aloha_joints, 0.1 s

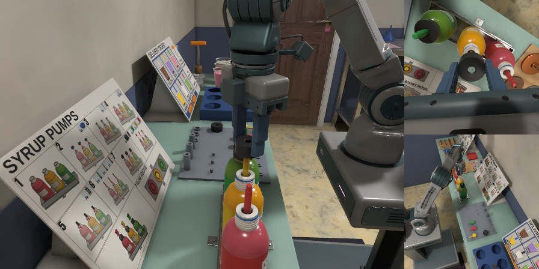R joints 6 32 67 93 -30 75 -148, 437 345 1036, -1 0 -100, -55 83 0, 41. Torso joints 455. Camera 471 777 1265, 9 -89 -45, -100 -10 0
[0.104, 0.565, 1.171, 1.617, -0.520, 1.305, -2.580, 0.38, 0.455]

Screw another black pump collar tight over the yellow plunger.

[0.103, 0.577, 1.164, 1.640, -0.530, 1.276, -2.574, 0.28, 0.455]
